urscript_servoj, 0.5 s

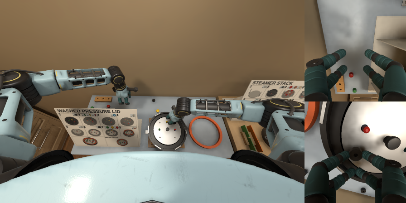R joints 57 47 -99 117 50 -70 -35, 346 -137 92, 8 3 -100, -40 91 0, 20, tips 19 -17 130, 19 19 131, -19 7 127, -19 -7 127. L joints 81 42 -107 98 79 -69 58, 459 170 156, 0 0 -100, -100 3 0, 34, tips 18 25 131, 19 -25 131, -19 -25 131, -19 25 131. Torso joints 906. Base. Head 0 60. Camera 120 0 729, 49 0 -87, 0 -100 0
servoj([0.9993, 0.8217, -1.7245, 2.0403, 0.8648, -1.2187, -0.6135]) # right
rq_move(209) # right
set_thumb([0.019, -0.017, 0.130]) # right
set_index([0.019, 0.019, 0.131]) # right
set_middle([-0.019, 0.007, 0.127]) # right
set_ring([-0.019, -0.007, 0.127]) # right
servoj([1.4165, 0.7268, -1.8593, 1.7129, 1.3859, -1.2047, 1.0085]) # left
rq_move(177) # left
set_thumb([0.018, 0.025, 0.131]) # left
set_index([0.019, -0.025, 0.131]) # left
set_middle([-0.019, -0.025, 0.131]) # left
set_ring([-0.019, 0.025, 0.131]) # left
set_torso([0.906])
set_base([0.000, 0.000, 0.0000])
set_head([-0.0006, 1.0523])

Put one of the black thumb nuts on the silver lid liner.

servoj([0.8631, 0.8313, -1.5868, 2.0449, 0.7955, -1.3494, 0.2296]) # right
rq_move(247) # right
set_thumb([0.019, 0.006, 0.120]) # right
set_index([0.019, -0.018, 0.110]) # right
set_middle([-0.019, -0.015, 0.113]) # right
set_ring([-0.019, 0.016, 0.113]) # right
servoj([1.4158, 0.7266, -1.8599, 1.7135, 1.3847, -1.2040, 1.0098]) # left
rq_move(178) # left
set_thumb([0.018, 0.026, 0.131]) # left
set_middle([-0.019, -0.024, 0.131]) # left
set_base([0.000, 0.000, 0.0002])
